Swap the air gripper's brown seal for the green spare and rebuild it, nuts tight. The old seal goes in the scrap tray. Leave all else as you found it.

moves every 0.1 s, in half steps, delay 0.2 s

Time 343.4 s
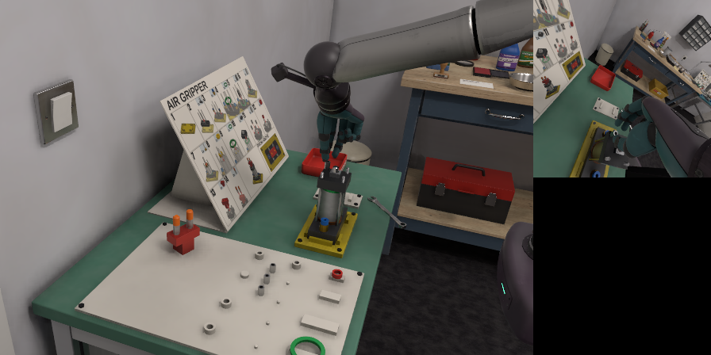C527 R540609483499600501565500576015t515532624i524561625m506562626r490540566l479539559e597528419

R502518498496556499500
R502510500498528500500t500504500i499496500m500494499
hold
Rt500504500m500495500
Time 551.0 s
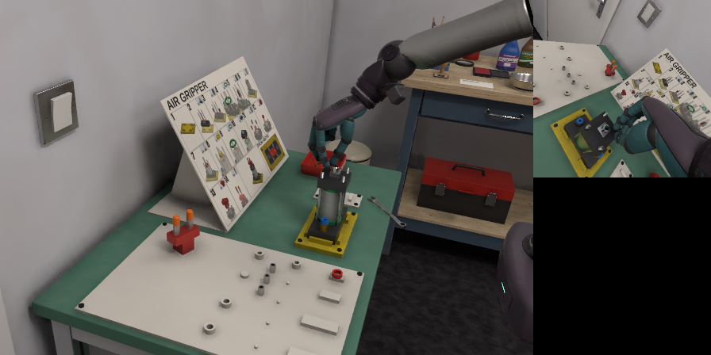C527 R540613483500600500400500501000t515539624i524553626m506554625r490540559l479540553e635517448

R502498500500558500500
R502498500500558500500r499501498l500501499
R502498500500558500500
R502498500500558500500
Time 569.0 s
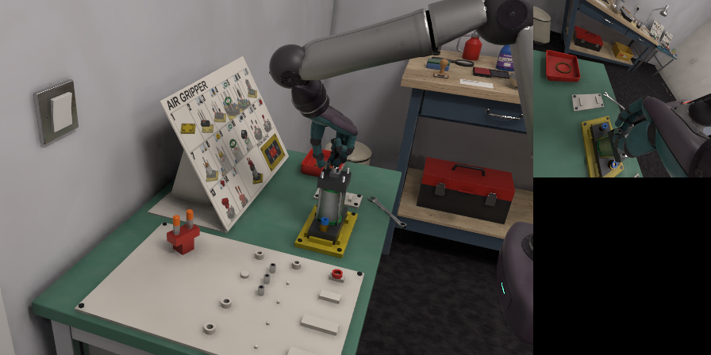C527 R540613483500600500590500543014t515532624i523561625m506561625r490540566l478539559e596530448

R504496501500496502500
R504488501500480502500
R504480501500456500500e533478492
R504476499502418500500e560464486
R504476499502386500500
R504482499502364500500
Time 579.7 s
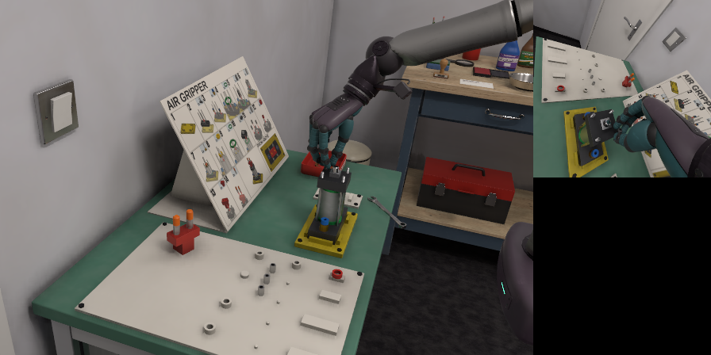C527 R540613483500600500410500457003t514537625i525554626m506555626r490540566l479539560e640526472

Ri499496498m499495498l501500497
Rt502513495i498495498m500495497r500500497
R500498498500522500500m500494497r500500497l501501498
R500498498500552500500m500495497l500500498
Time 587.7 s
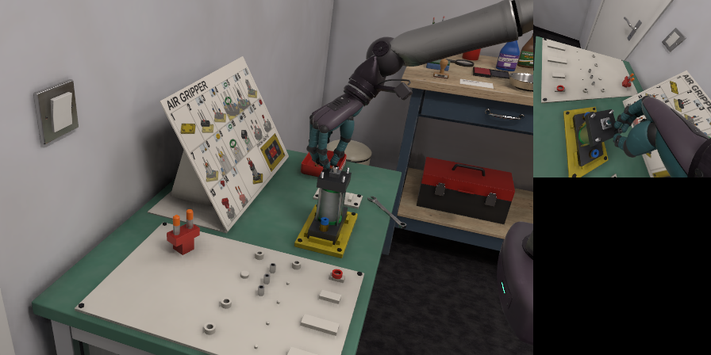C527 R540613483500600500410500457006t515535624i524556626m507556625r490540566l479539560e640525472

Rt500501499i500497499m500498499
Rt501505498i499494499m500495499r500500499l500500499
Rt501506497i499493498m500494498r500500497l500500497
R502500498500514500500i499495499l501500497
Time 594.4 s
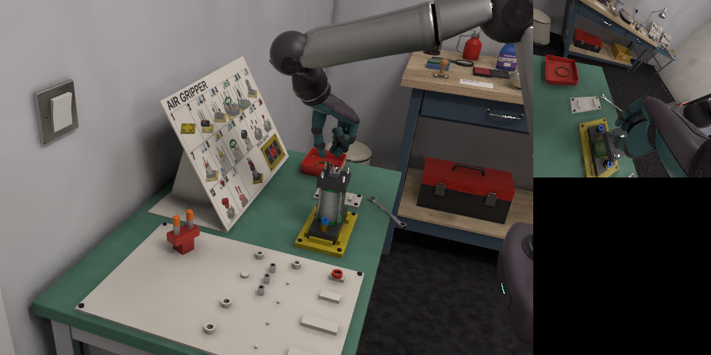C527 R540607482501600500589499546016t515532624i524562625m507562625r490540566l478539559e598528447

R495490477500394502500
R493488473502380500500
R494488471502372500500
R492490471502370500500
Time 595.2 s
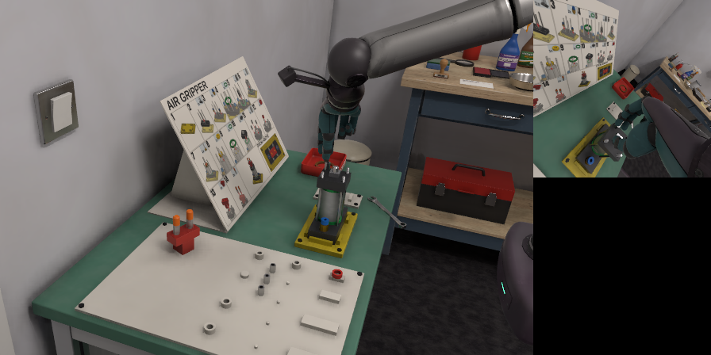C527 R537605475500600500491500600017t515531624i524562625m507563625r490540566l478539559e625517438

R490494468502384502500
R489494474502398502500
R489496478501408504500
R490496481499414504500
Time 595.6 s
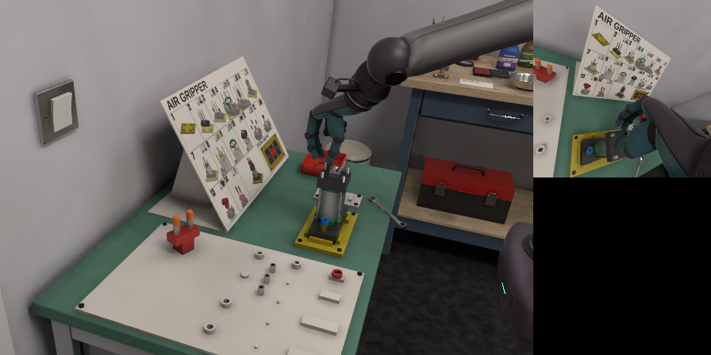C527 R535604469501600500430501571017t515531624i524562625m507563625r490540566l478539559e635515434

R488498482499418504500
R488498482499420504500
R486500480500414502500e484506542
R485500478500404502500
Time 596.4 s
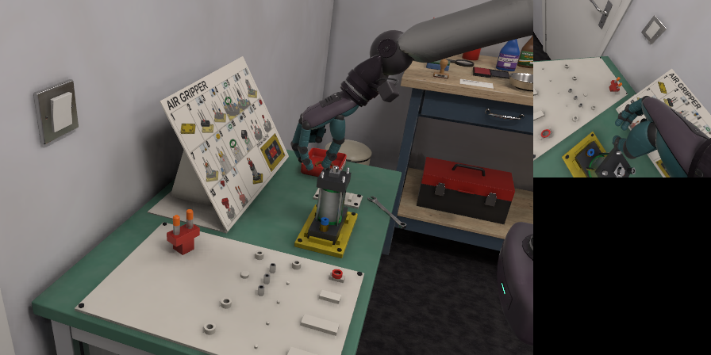C527 R531605462501600501402501479017t515531624i524562625m507563625r490540566l478539559e631517446

R461538445498368502500
R459544442498366502500
R459548444498368500500
R460554447498368500500
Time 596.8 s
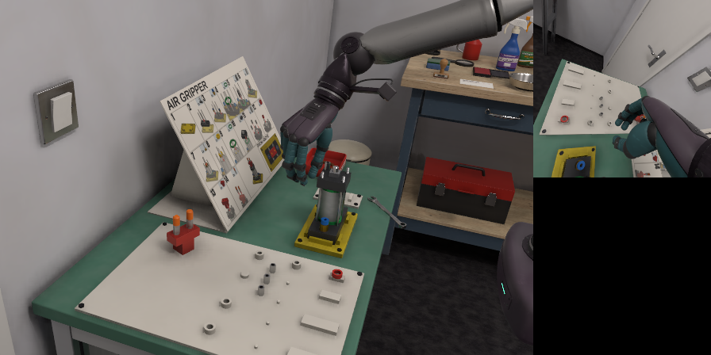C527 R525610453500600501440501420017t515531624i524562625m507563625r490540566l478539559e616526466

R464562449500368500500
R468578453500368500500
R471590458500370500500
R476596465500378498500
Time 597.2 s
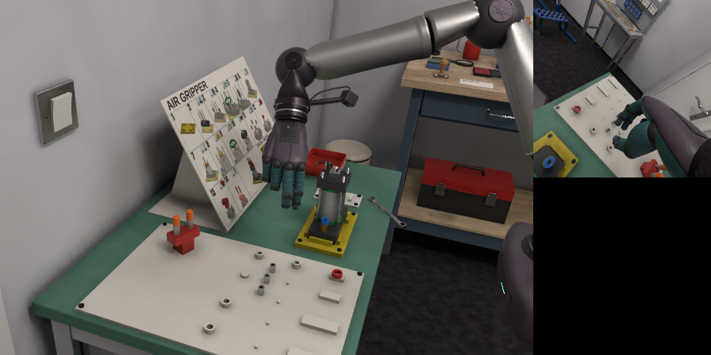C527 R518619445499600500509501400017t515531624i524562625m507563625r490540566l478539559e594544474

R482590469500390498500
R487572476502414498500
R492552483502438500500
R495530491500464500500
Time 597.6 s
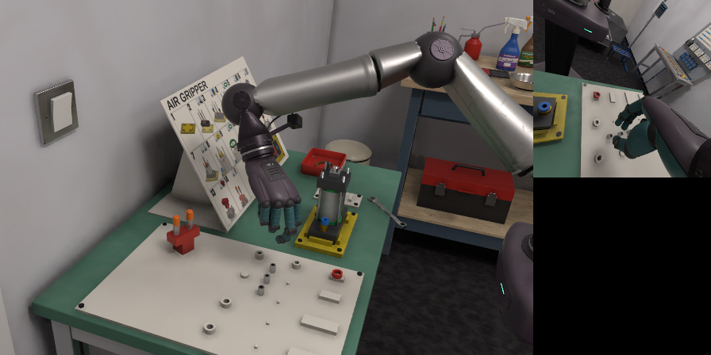C527 R514633439499600500568500427017t515531624i524562625m507563625r490540566l478539559e575560468

R499514496500482500500
R500504500
hold
hold
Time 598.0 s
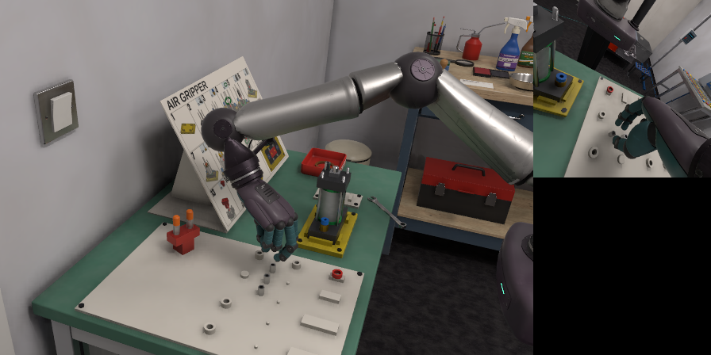C527 R513638438500600500582500443017t515531624i524562625m507563625r490540566l478539559e571564465

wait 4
R504498502
hold
hold
hold
R502502500500498500500
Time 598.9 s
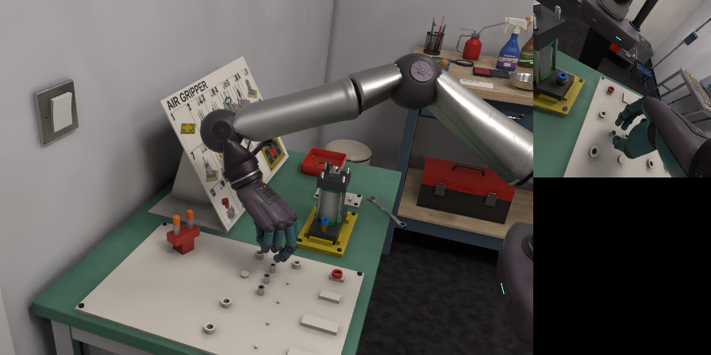C527 R513639438500600500582500443017t515531624i524562625m507563625r490540566l478539559e571564465

R502516498500494500500
R502530496500492500500
R502538496500492500500
R504536497
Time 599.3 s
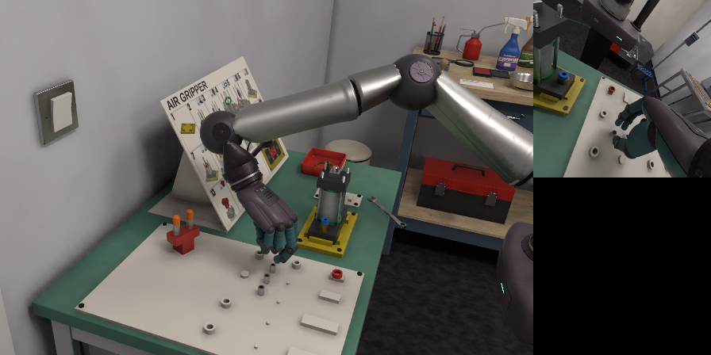C527 R513641438500600500583500445017t515531624i524562625m507563625r490540566l478539559e571565465

R504526499
hold
hold
hold
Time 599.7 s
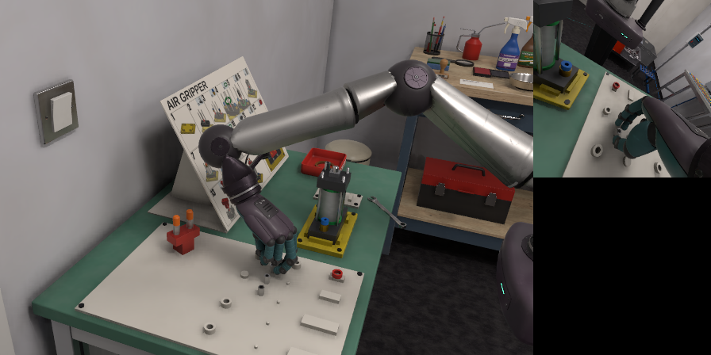C527 R513646437500600500585500447017t515531624i524562625m507563625r490540566l478539559e569567465

hold
Rt500505500i500496500m500495500
hold
Ri500496500m500495500
Rt500504500i500495500m500495500
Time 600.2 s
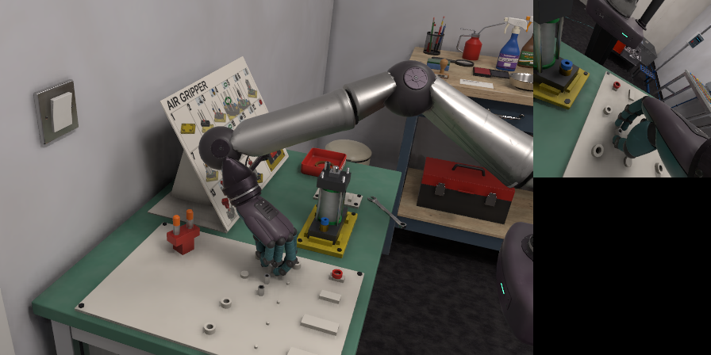C527 R513646437500600500585500447011t515534624i524560625m507559625r490540566l478539559e569567465

Rt500504500m500495500
Rt500504500i500495500m500495500
Rt500501500i500499500m500499500
Rt501505498i499498499m499498498r500500499
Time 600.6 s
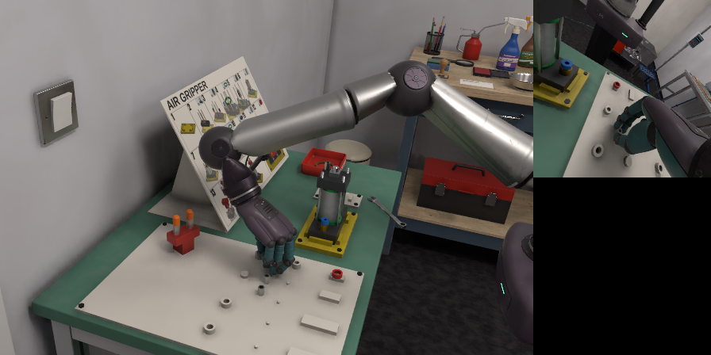C527 R513646437500600500585500447004t515537625i524556626m507555626r490540566l478539559e569567465

Rt501510496i499496498m499496497r500500497l501500497
Rt501512496i499495498m499495497
Rt501510497r500500497
Rt500507498r500500497l501501498
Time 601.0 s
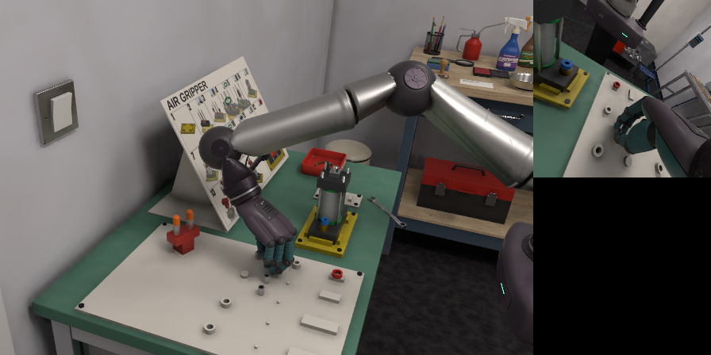C527 R513646437500600500585500447000t515539624i524555625m506554625r490540564l479539557e569567465

Rt500504498m500497499l501501498
Rr500500497l500500498
Rt500505498m501498499r500501497l500500498
Rl500500498
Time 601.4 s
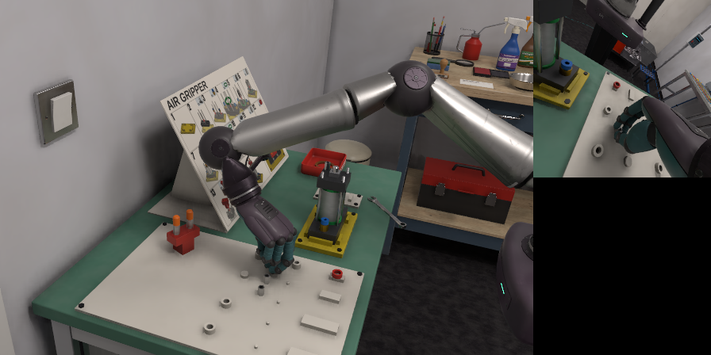C527 R513646437500600500585500447000t515539623i524555625m506553625r490540561l479540555e569567465

hold
R502496500r500501498l500501498
R500482502
R499462504
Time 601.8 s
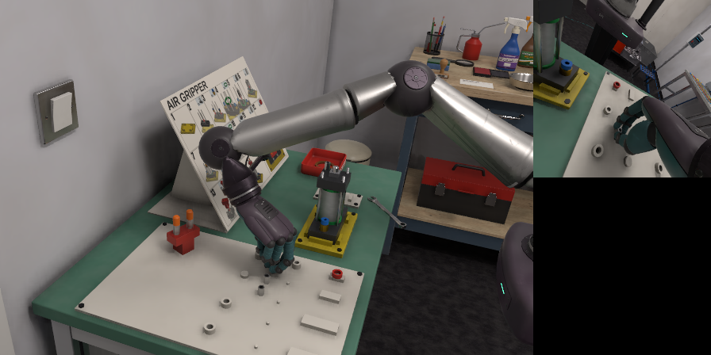C527 R513646437500600500585500447001t515539623i524555625m507554625r490541558l479540553e569567465

R506436513500504500500t500507498r500501499l500501499
R517414526500508500500
R532398548500516500500r500501499
R546390568498524500500i498495498r500501499
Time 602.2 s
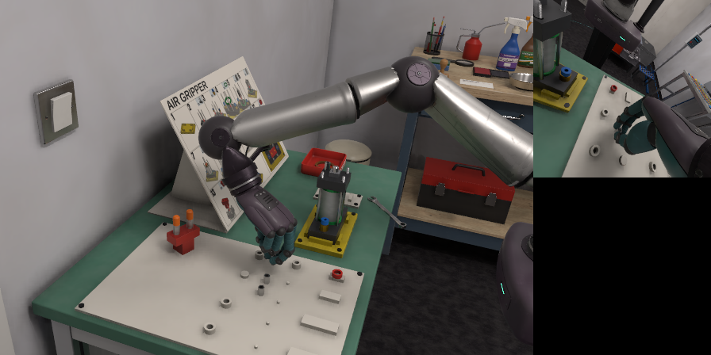C527 R513638439500600500584500445000t515539624i524555625m507554625r490542557l478542551e572563465

R552388581498528500500t500507498m499497499
R557390586498530500500
R557390588500530500500t500509497i499494498
R559396590500528500500m500497499
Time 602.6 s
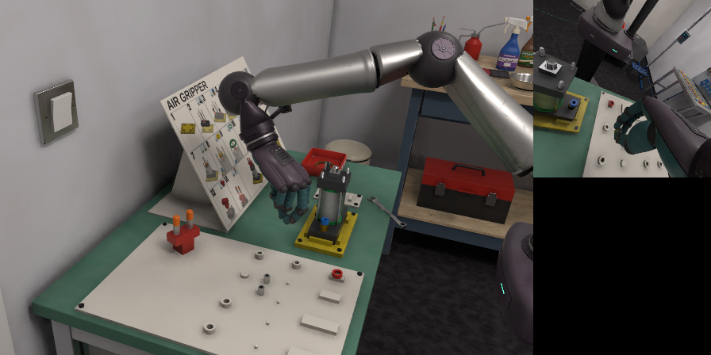C527 R520620450500600500575500434000t515539624i523555625m506553625r490543556l478542551e583552472

R566416595500522498500t500507498
R568440597500516498500t500508498
R560470582t500509497m500496498
R546490562t501510497m500495498
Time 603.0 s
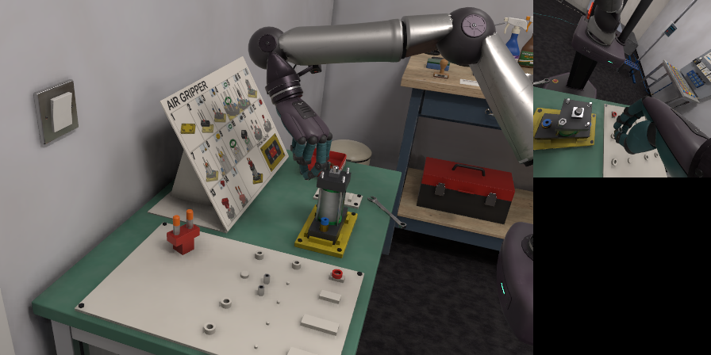C527 R530606465500600500566500425000t515539624i524555625m506554625r490543556l478542551e596544476

R530500536
hold
hold
hold
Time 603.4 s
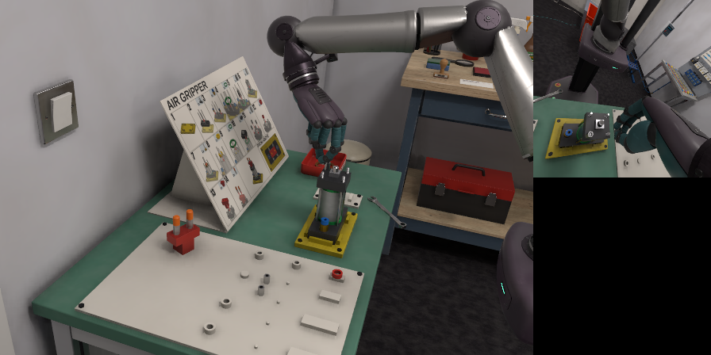C527 R536605473500600500565500424000t515540624i524555625m506553625r490543556l478542551e601542478

R502500500
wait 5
R502500498
hold
hold
R502508498
R500518498
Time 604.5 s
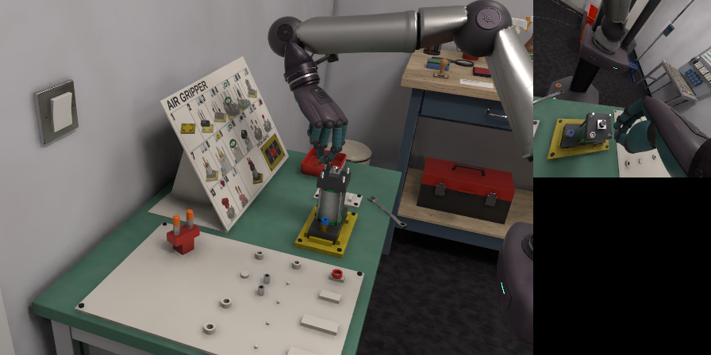C527 R536605473500600500565500424000t515540624i524555625m506553625r490543556l478542551e601542479

R502524498
R502522498
R502518498
R502516500
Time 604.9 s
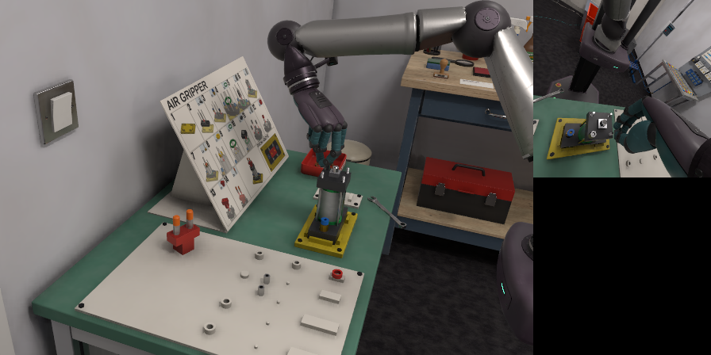C527 R536608473500600500565500424000t515540624i524555625m506553625r490543556l478542551e601542479

hold
hold
hold
hold
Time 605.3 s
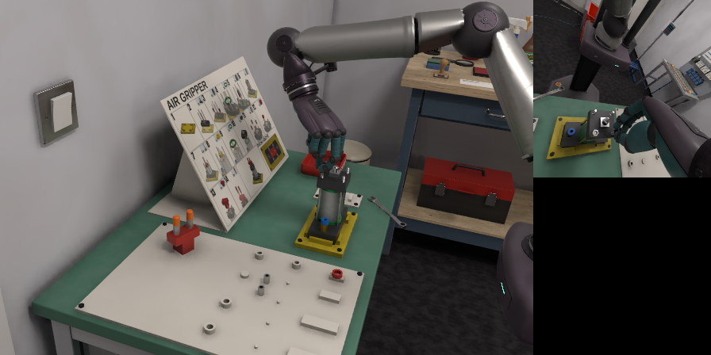C527 R536610473500600500565500424000t515540624i524555625m506553625r490543556l478542551e600543479

hold
hold
hold
R502496500
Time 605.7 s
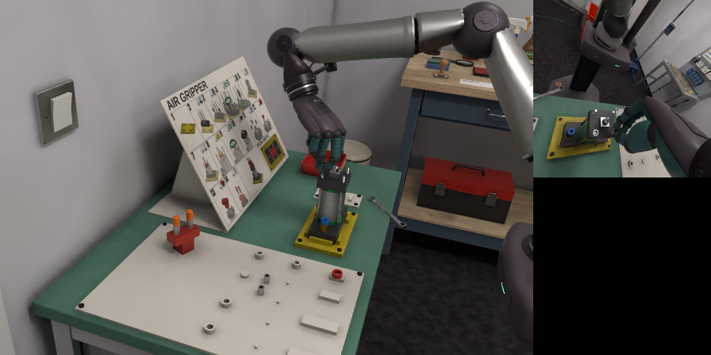C527 R536610473500600500565500424000t515540624i524555625m506553625r490543556l478542551e600543479

R502492500
R502492500
R502492498
hold
hold
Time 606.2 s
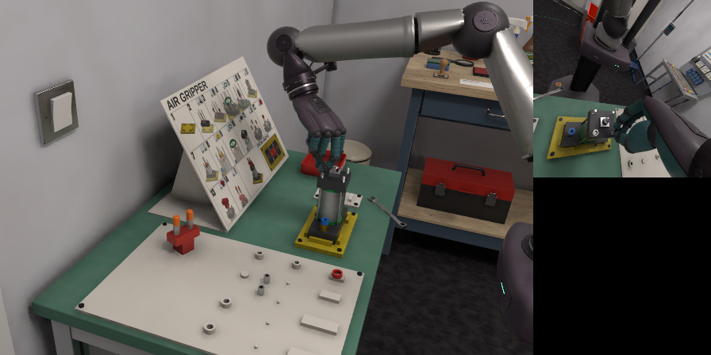C527 R536610473500600500565500424000t515540624i524555625m506553625r490543556l478542551e600543479

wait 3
R502502502
R501504504502500502500
R501506504
R502508502
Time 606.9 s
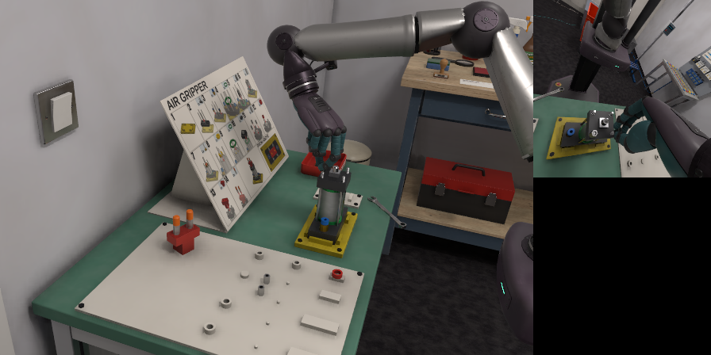C527 R536609473500600500565500424000t515540624i524555625m506553625r490543556l478542551e600543479

hold
hold
hold
hold
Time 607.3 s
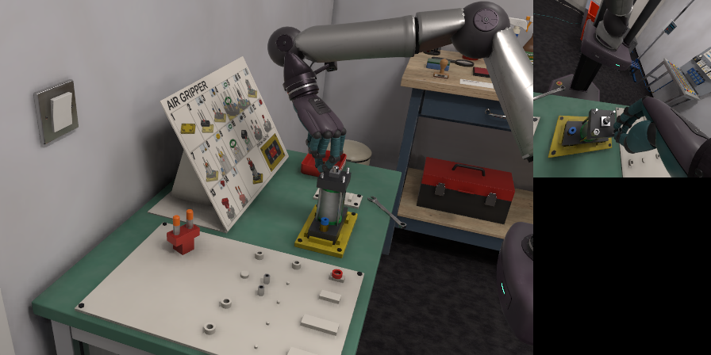C527 R536611473499600500565501424000t515540624i524555625m506553625r490543556l478542551e601543479

hold
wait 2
R502506500498498500500
R502512500498498498500
R502512500
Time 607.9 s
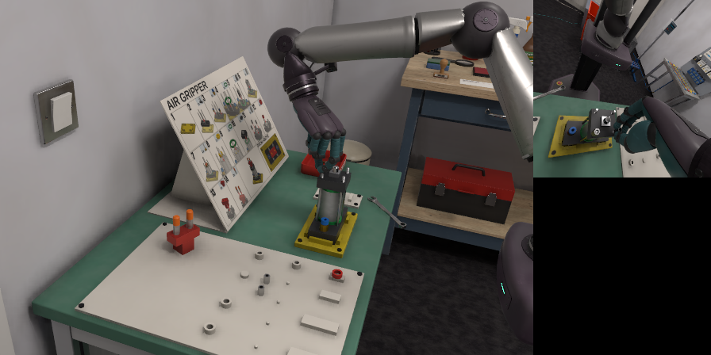C527 R536611473499600500565501424000t515540624i524555625m506553625r490543556l478542551e600543480

R502508500500508498500
R502502500500546500500
R502498500500588500500
R504498501500620500500t499506498i499496499m500497498
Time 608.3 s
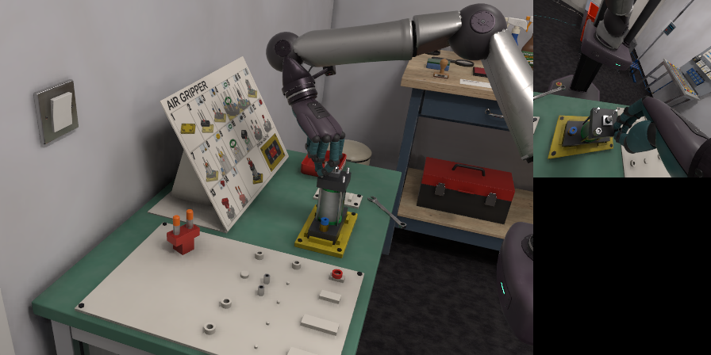C527 R536613473501600500560500420000t515540624i524555625m506553625r490543556l478542551e601543480

R502498500500636500500
R502498500500644500500
R502498500500646502500m500497499
R502498500500646502500
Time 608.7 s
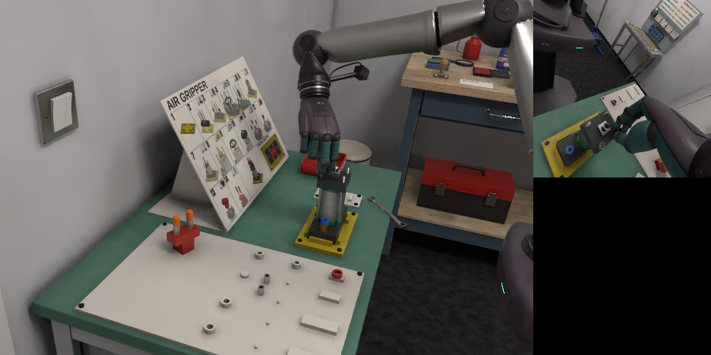C527 R536613473501600500496500400000t515539624i524555626m506553625r490543556l478542551e614535478

R502498500500644502500
R502500500500636502500t500509497
R502500500500626502500t501511496m500496498
R502498500502608502500t501512496
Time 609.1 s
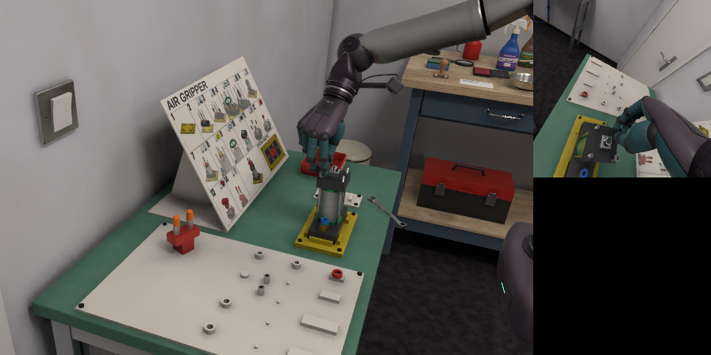C527 R536612473501600500426501433000t514538624i524554625m506553625r490543556l478542551e627523464

R502498500502594502500i499497498
R502498500502578502500
R500498500502568502500
R500498500500560500500
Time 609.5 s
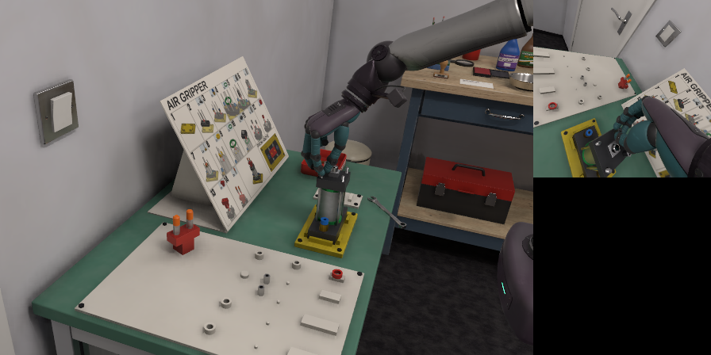C527 R536613473500600499402500482000t514539624i524554625m506553625r490543556l478542551e632517449

R500498500500558500500
R500498500500556500500
R500498498500554500500
R500498500500554502500
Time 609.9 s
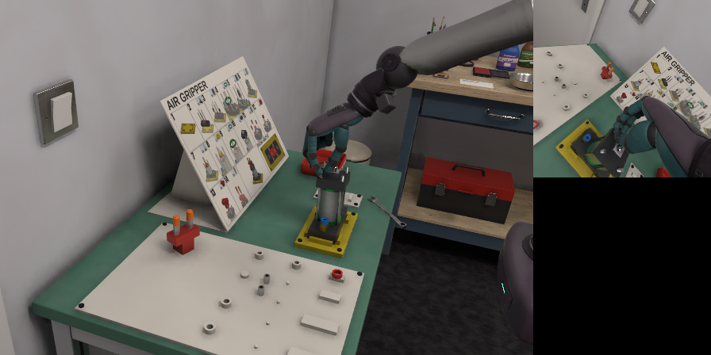C527 R536613473501600499401501515000t515539624i524555625m506553625r490543556l478542551e633516441

R500498500500554500500
R500498500500554500500
R500498500502556500500
R498498500502556500500
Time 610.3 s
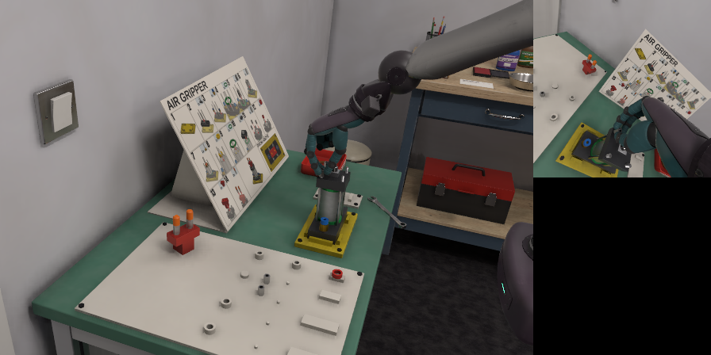C527 R537613473501600499410501543000t515539624i524555625m506553625r490543556l478542551e633515437

R498498500502556500500
R498498502502556502500
R500498502500558502500
R500498502500562500500
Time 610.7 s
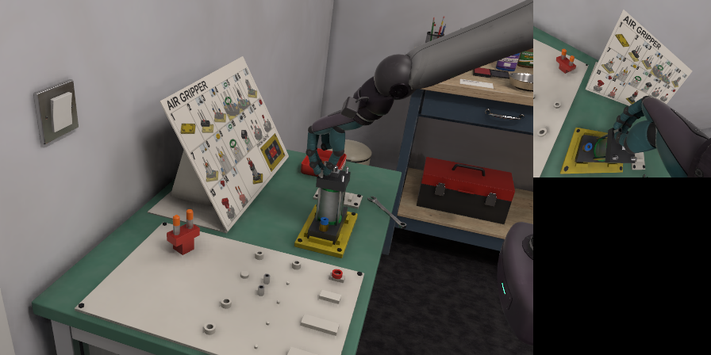C527 R536613473500600500427501568000t515539624i524555625m506553625r490543556l478542551e632516435

R500498502500562500500t501508497i499497499m500496498
R500498502502548498500t500503499i500499500m500499499
Rt500499500i500501500m500501500
Rt500497500i500503500m500503500
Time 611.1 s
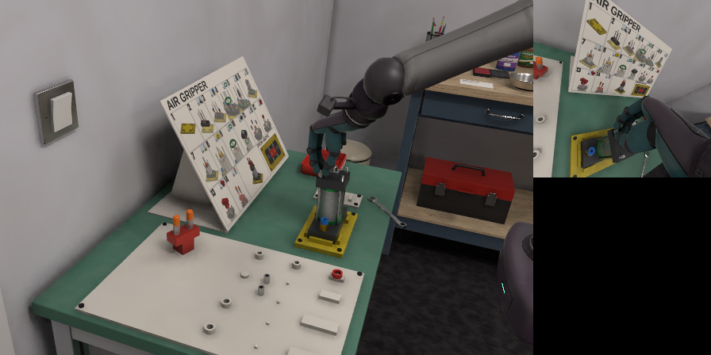C527 R536613473500600500452500588001t515538624i524555625m506553625r490543556l478542551e627516435

Rt500495500i500506500m500505500
Rt501496500i500506500m500508500r500500503l500498504
Rt501497499r500499504l500499503
Rt501499500i499501500m500503500r500498507l501498506
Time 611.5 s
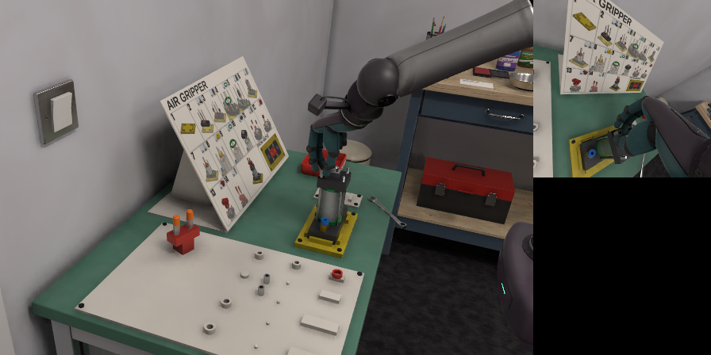C527 R536612473500600500457500590011t514533624i525560625m506558625r490543556l478541551e626516435

Rr500499504
Rr499501504l500500503
Rr500500502l500500502
Rr500500502l500500502
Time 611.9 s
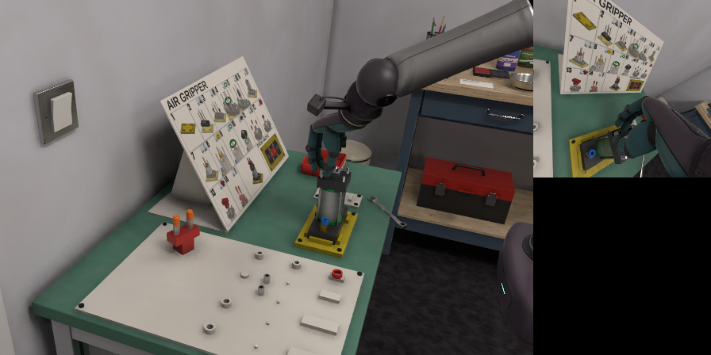C527 R536612473501600500457500590015t515532624i524561625m506562625r490542563l478540557e626516435

hold
Rr500499501
Rr500499501
R502496500500498502500
R502490500500484502500r500500501
R504480501500468502500r500500501
R504478501498448502500
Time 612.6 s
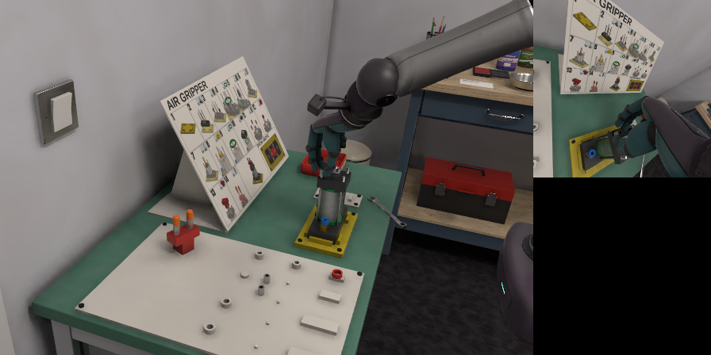C527 R536612473500600500455500589014t515532624i524561625m506562625r490540565l478540559e627516435

R506480501498434502500
R504482502500426502500
R504484502502426502500
R502488502502426502500e521498511
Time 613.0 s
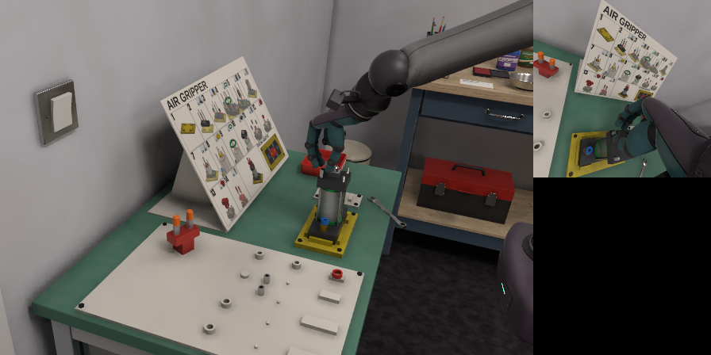C527 R536609473500600499429501570014t515532624i524561625m506562625r490540566l478540559e633515434

R501492504502428502500
R501496506502430502500
R499498504502428502500
R500498502500422502500
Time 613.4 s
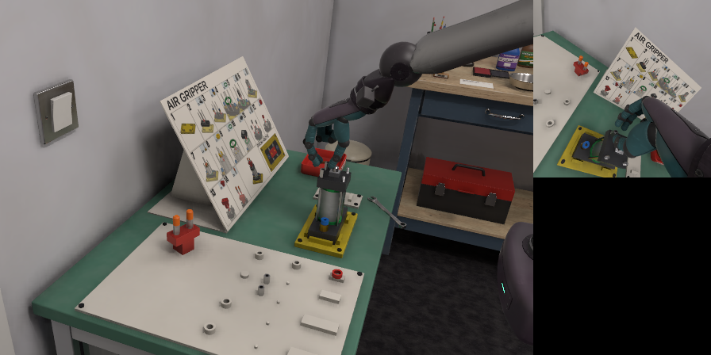C527 R537608473501600499407501538014t515532624i524561625m506562625r490540566l478540559e635515436

R500496502500418502500
R500496502499406504500
R498496500499390504500
R498498500499372504500
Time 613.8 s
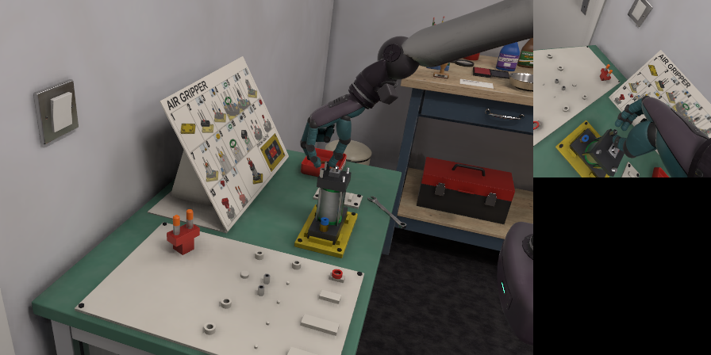C527 R537608473501600500400501495014t515532624i524561625m506562625r490540566l478540559e633516442

R500498502500360502500
R502498502498352502500
R503498504498350502500
R504504502498348500500
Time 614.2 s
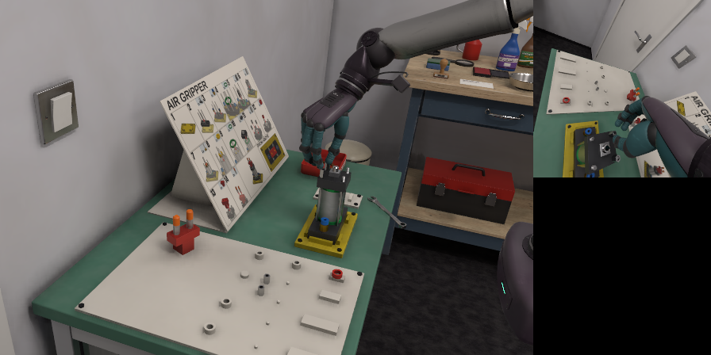C527 R536608473500600501429500430014t515532624i524561625m506562625r490540566l478540559e626521459

R504512502500348500500
R502522502500358498500
R502528502502376498500
R502526500502408498500
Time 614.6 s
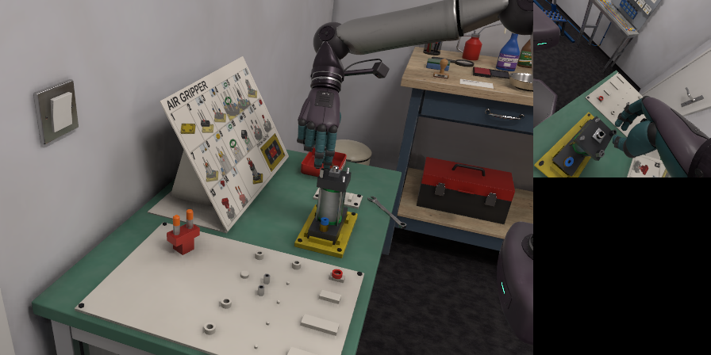C527 R536609473498600499503499400014t515532624i524561625m506562625r490540566l478540559e612533474

R502516500502444498500
Rt500505500i500497500m500496500
hold
Rt500505500i500496500m500496500
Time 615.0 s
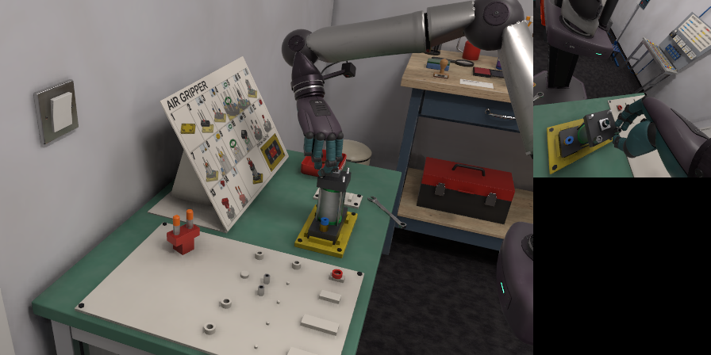C527 R536612473499600499542500409013t515533624i524560625m506561625r490540566l478540559e604539477

Rt500505500i500501500m500496500
Rt500504500m500496500
Rt500504500m500496500
Rt500502499i500498500m500500499
